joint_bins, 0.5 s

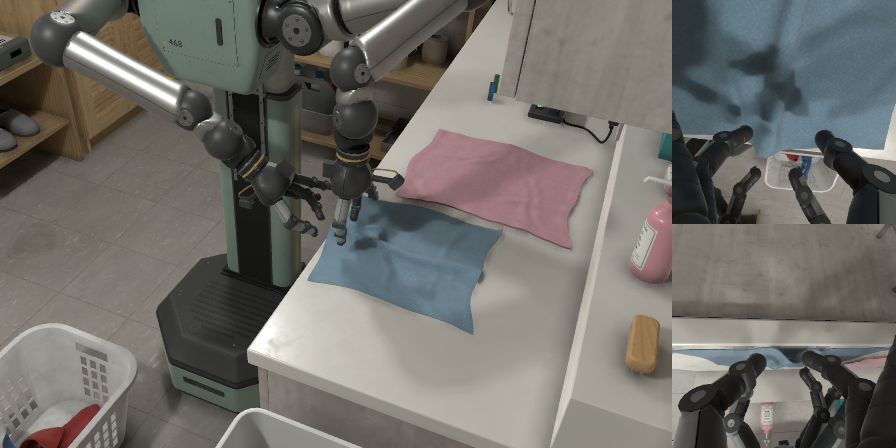R joints 95 -14 -108 88 -21 0 5, 351 385 925, -10 76 -65, -99 -16 -4, 33, tips 0 -26 145, 23 101 131, 0 25 146, -23 99 133. L joints 5 115 -13 129 -67 14 -48, 351 456 940, 2 0 -100, 100 8 2, 59, tips 0 40 145, 23 -100 132, 0 -38 147, -23 -103 129. Torso joints 682. Camera 1322 825 1759, -73 -30 -62, -40 92 3

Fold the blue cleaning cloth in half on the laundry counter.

128 128 128 128 128 128 128 69 128 128 128 128 128 128 128 128 128 128 128 128 127 124 120 130 132 119 124 94 128 126 128 128 128 128 128 131 128 128 128 129 128
